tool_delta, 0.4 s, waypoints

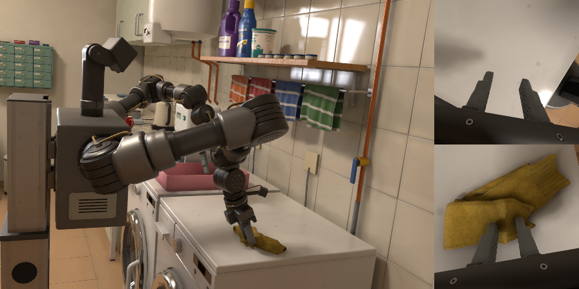R 140 506 1223, 38 91 17, 37 2 -93, 27. L 12 380 1544, 25 93 -28, -75 0 -66, 40. Base. Camera 1375, 2 18 98, 100 -8 0

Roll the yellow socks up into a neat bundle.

R499495502499499500483 L500499500
